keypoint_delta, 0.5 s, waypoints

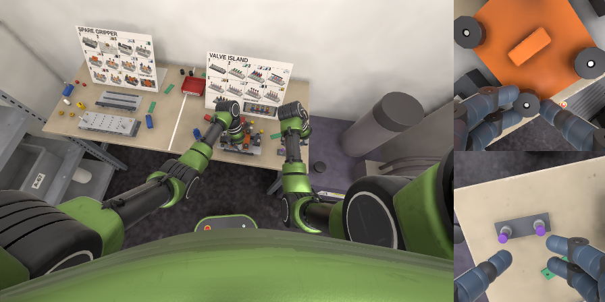R 299 836 395, 0 100 0, -96 0 28, 32, tips 0 -25 145, 12 24 147, -12 24 147. L 30 876 413, -7 99 9, 60 11 -79, 15, tips 0 17 145, 12 -18 147, -12 -13 146. Base. Head -4 67. Camera 965, 0 92 39, 100 0 0

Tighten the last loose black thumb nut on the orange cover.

R500500500i500500500m500500500 L486498500497498512556502492t500485493i500515495m500512496 B500500500
